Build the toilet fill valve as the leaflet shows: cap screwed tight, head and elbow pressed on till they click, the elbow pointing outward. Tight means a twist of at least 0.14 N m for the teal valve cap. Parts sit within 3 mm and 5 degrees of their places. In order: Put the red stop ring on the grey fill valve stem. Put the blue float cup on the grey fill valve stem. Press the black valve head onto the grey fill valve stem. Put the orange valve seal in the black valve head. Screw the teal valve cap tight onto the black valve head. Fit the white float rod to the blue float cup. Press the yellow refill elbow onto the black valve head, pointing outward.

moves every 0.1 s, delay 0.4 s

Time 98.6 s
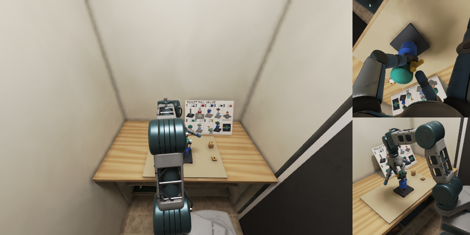C537 R506640378517598506496495600031t500475657i624500638m500525658r376500638e494558306

R507481475520499503500
R507484472520499504500
R508487471520498504500
R508489472518498503500
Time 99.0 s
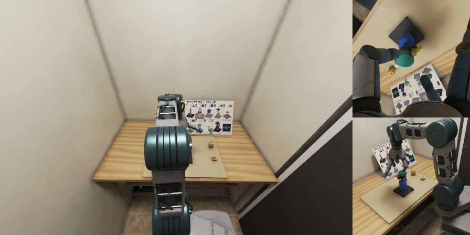C537 R507626376514597522495478597069t500455658i624500638m500544658r376500638e496554290

R506490475512499502500
R505491480506500501500e478509478
R504495489502500500500e488503491
Re497500497
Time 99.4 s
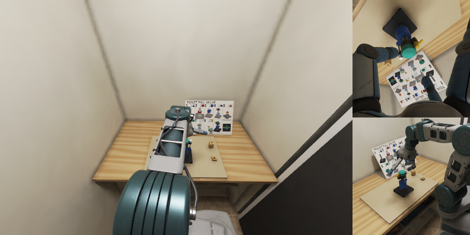C537 R510618365508586551494450586075t500453657i624500638m500547658r376500638e492554261

hold
hold
hold
hold
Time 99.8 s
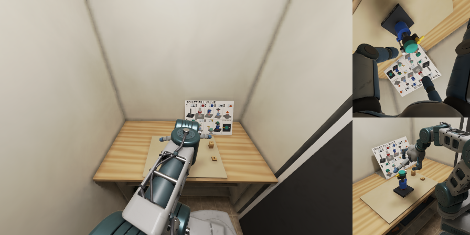C537 R512615357506579561495439579075t500453657i624500638m500547658r376500638e483559250

Rt500497501i499500501m500503500r501500501
Rt500486504i492500507m500514503r508500507
Rt500474504i481500514m500529503r519500514
Rt500465501i474500517m500540500r527500517
Rt500469497i476500513m500531498r524500513
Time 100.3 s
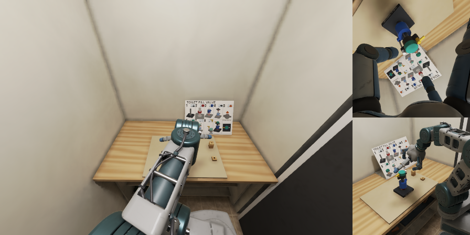C537 R512615357506579561495439579075t500453657i624500638m500547658r376500638e483559250

Rt500479496m500522496
Rr507500503
hold
hold
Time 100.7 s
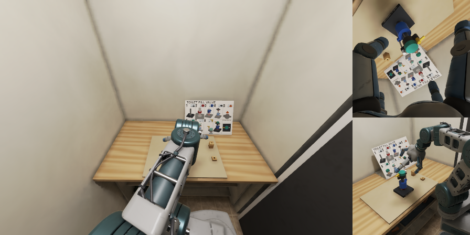C537 R512615357506579561495439579137t500422661i605500653m500578661r396500653e483559250

R501506509497497499500t500511500i487500501m500488500r513500501
R501512518493493497500i487500500m500488500r513500500
R502516525487488494500t500511500i488500500m500489500r511500500
R503517526482483491500t500510499i490500499m500490499r510500499
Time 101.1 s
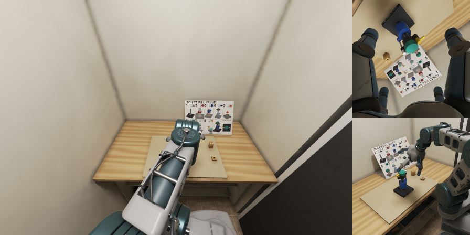C537 R512615357506579561495439579160t500407658i593500657m500593658r406500657e483559250

R502517527479479491500t500510500i489500500m500489500r511500500
R502518527478477493500t500511500i488500500m500489500r511500500
R502521525478477495500t500511500i488500500m500489500r511500500
R502525522479477497500t500511500i488500500m500489500r511500500
